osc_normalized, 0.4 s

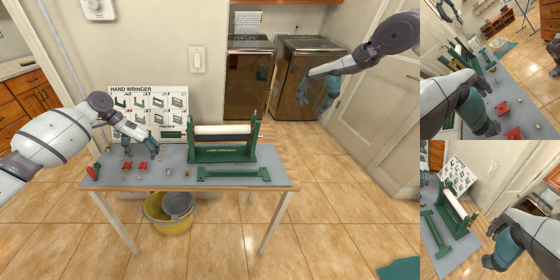R 724 -396 327, 0 -1 -100, 92 39 0, 48, tips 21 24 153, 34 93 155, 10 92 155. L 784 247 88, 1 3 -100, 8 100 3, 75, tips 22 -10 153, 33 -105 154, 9 -106 154. Base. Head -4 38. Camera 220 -7 590, 79 -6 -62, -8 -100 0

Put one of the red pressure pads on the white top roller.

[0.000, 0.000, 0.000, 0.000, 0.000, 0.000, 0.19, 0.000, 0.000, 0.000, 0.000, 0.000, 0.000, 0.000, 0.000, 0.000, -0.096, 0.026, -0.198, 0.000, -0.001, -0.016, 0.24, 0.000, -0.089, 0.000, 0.000, 0.090, 0.000, 0.000, 0.093, 0.000, 0.000, 0.000, 0.000, 0.000, 0.000]
